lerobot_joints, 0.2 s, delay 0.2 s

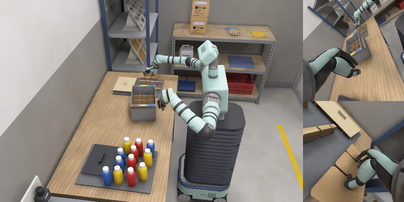R joints 35 67 -20 64 95 -61 9, 568 -532 15, 1 7 -100, 100 -1 1, 30, tips 13 12 91, 13 72 93, 6 37 55. L joints 17 97 20 122 148 -84 6, 364 280 282, 4 -4 -100, -50 86 -6, 12, tips 12 -27 105, 17 -52 105, 4 -51 106. Torso joints 242. Base. Camera 246 1574 1307, 11 -79 -60, -99 -13 -1
{"right_j1.pos": 35.0, "right_j2.pos": 67.4, "right_j3.pos": -19.8, "right_j4.pos": 64.5, "right_j5.pos": 95.0, "right_j6.pos": -60.8, "right_j7.pos": 8.8, "right_grip.pos": 37, "right_thumb_x.pos": 12.8, "right_thumb_y.pos": 11.7, "right_thumb_z.pos": 91.1, "right_index_x.pos": 12.8, "right_index_y.pos": 71.7, "right_index_z.pos": 92.9, "right_middle_x.pos": 5.7, "right_middle_y.pos": 36.9, "right_middle_z.pos": 55.5, "left_j1.pos": 17.1, "left_j2.pos": 96.9, "left_j3.pos": 19.6, "left_j4.pos": 122.2, "left_j5.pos": 147.9, "left_j6.pos": -84.3, "left_j7.pos": 6.1, "left_grip.pos": 15, "left_thumb_x.pos": 12.1, "left_thumb_y.pos": -27.1, "left_thumb_z.pos": 104.8, "left_index_x.pos": 17.5, "left_index_y.pos": -51.6, "left_index_z.pos": 105.4, "left_middle_x.pos": 3.5, "left_middle_y.pos": -51.5, "left_middle_z.pos": 105.6, "t1.pos": 241.9, "forward.pos": 0.0, "left.pos": 0.0, "turn_left.pos": 0.0}

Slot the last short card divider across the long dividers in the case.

{"right_j1.pos": 33.8, "right_j2.pos": 75.4, "right_j3.pos": -21.3, "right_j4.pos": 78.6, "right_j5.pos": 90.6, "right_j6.pos": -64.3, "right_j7.pos": 31.7, "right_grip.pos": 19, "right_thumb_x.pos": 12.9, "right_thumb_y.pos": 15.9, "right_thumb_z.pos": 90.5, "right_index_x.pos": 13.3, "right_index_y.pos": 66.3, "right_index_z.pos": 92.3, "right_middle_x.pos": 5.5, "right_middle_y.pos": 37.9, "right_middle_z.pos": 53.9, "left_j1.pos": 17.1, "left_j2.pos": 96.9, "left_j3.pos": 19.6, "left_j4.pos": 122.3, "left_j5.pos": 147.8, "left_j6.pos": -84.3, "left_j7.pos": 6.1, "left_grip.pos": 15, "left_thumb_x.pos": 12.1, "left_thumb_y.pos": -26.9, "left_thumb_z.pos": 104.9, "left_index_x.pos": 17.5, "left_index_y.pos": -51.6, "left_index_z.pos": 105.4, "left_middle_x.pos": 3.6, "left_middle_y.pos": -51.5, "left_middle_z.pos": 105.6, "t1.pos": 242.1, "forward.pos": 0.1, "left.pos": 0.0, "turn_left.pos": 0.0}
